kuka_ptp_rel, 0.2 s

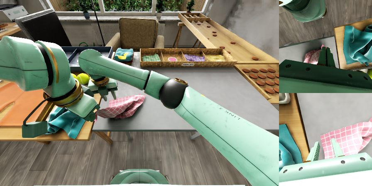R joints 88 -20 -72 60 109 -130 -69, 495 152 813, 0 -4 -100, 17 -98 4, 37. L joints 128 49 -99 143 136 -100 97, 350 169 903, 0 0 -100, 44 90 0, 2. Torso joints 181. Base. Head 0 52. Camera 216 0 1206, 62 0 -78, 0 -100 0

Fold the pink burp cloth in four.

R: PTP_REL {A1 -0.23, A2 0.00, A3 -0.09, A4 0.05, A5 -0.29, A6 0.18, A7 -0.09}
L: GRIP(2.7)
